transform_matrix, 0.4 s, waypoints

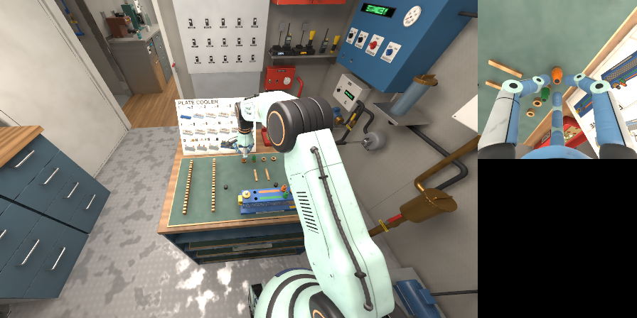R 610 133 79, 0 0 -100, 100 1 0, 28, tips 0 -22 146, 19 11 146, -19 11 146. Base. Head -5 49. Camera 46 204 680, 66 -5 -75, -8 -100 0
matrix: -0.009 1.000 0.003 0.610 1.000 0.009 -0.001 0.133 -0.001 0.003 -1.000 0.079; gripper: 0.028; thumb: 0.000 -0.022 0.146; index: 0.019 0.011 0.146; middle: -0.019 0.011 0.146
base: 0.000 0.000 0.000
head: -0.080 0.849

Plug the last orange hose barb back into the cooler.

matrix: -0.009 1.000 0.002 0.609 1.000 0.009 -0.001 0.133 -0.001 0.002 -1.000 0.055
base: 0.000 0.000 -0.001
